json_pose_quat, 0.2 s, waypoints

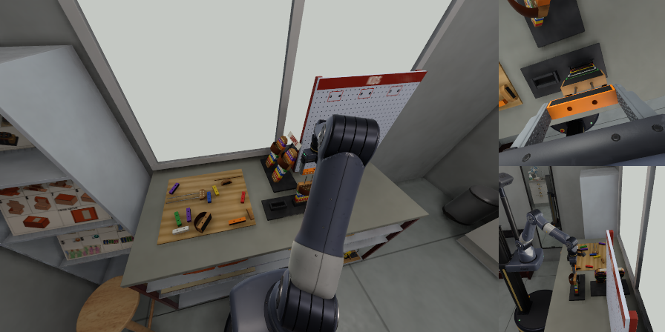R 527 -273 278, 0 0 -100, 0 -100 0, 91. Base. Head -12 43. Camera 23 136 843, 72 -15 -68, -20 -98 0
{"arm": {"position": [0.527, -0.273, 0.278], "rotation": [0.001, 1.000, -0.001, -0.002], "gripper": 0.091}, "base": [0.000, 0.000, 0.000], "head": [-0.205, 0.749]}

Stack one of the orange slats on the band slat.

{"arm": {"position": [0.522, -0.275, 0.268], "gripper": 0.080}}
